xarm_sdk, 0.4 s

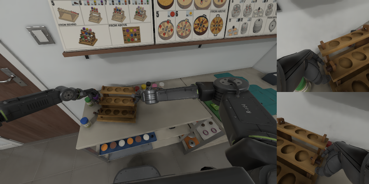R 526 -32 126, 7 43 -90, 99 -16 0, 21, tips 12 16 104, 13 62 106, 5 36 62, -8 34 56, -18 33 50. L 569 225 123, -7 -43 -90, -99 16 0, 21, tips 12 -16 105, 13 -62 106, 5 -37 62, -9 -34 56, -18 -33 50. Base. Camera 133 -8 620, 68 -8 -73, -11 -99 0
right.set_servo_cartesian([525.9, -31.9, 126.5, 179.9, -25.9, 80.7])
right.set_gripper_position(221)
right.move_thumb(12.4, 15.8, 104.4)
right.move_index(12.6, 62.5, 105.6)
right.move_middle(5.2, 36.2, 61.9)
right.move_ring(-8.1, 33.5, 55.5)
right.move_little(-18.3, 32.7, 50.3)
left.set_servo_cartesian([569.2, 224.6, 122.8, -180.0, -25.9, -99.5])
left.set_gripper_position(222)
left.move_thumb(12.3, -15.9, 104.5)
left.move_index(12.9, -62.4, 105.6)
left.move_middle(5.3, -36.8, 62.2)
left.move_ring(-8.6, -33.9, 55.6)
left.move_little(-17.7, -32.9, 49.6)
base.move(0.0, 0.0, 0.0)

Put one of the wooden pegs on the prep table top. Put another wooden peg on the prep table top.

right.set_servo_cartesian([527.9, -23.0, 118.3, 180.0, -25.9, 80.7])
right.set_gripper_position(28)
right.move_thumb(12.4, 27.6, 104.5)
right.move_index(12.6, 49.3, 105.7)
right.move_middle(5.2, 36.3, 62.1)
right.move_ring(-8.2, 33.9, 54.9)
right.move_little(-18.1, 32.7, 50.4)
left.set_servo_cartesian([568.5, 214.6, 118.1, -180.0, -25.9, -99.5])
left.set_gripper_position(40)
left.move_thumb(12.4, -25.7, 104.6)
left.move_index(12.9, -49.2, 105.7)
left.move_middle(5.3, -36.9, 62.4)
left.move_ring(-8.7, -33.9, 55.1)
left.move_little(-17.4, -32.9, 49.6)
base.move(-0.1, 0.1, 0.0)
